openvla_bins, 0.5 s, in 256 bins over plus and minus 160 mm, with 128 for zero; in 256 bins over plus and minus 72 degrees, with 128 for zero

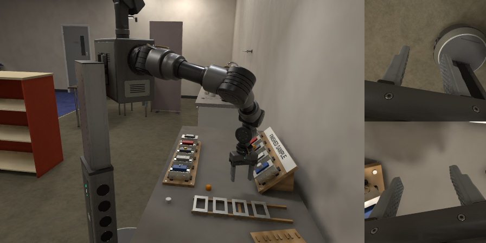R 258 246 1072, -3 96 29, -98 3 -18, 68. L -278 -125 1821, -3 96 29, 54 26 -80, 45. Base. Camera 619, 2 -96 -29

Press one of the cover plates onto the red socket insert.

159 163 55 128 150 135 158 128 128 128 128 128 128 104 128 128 128
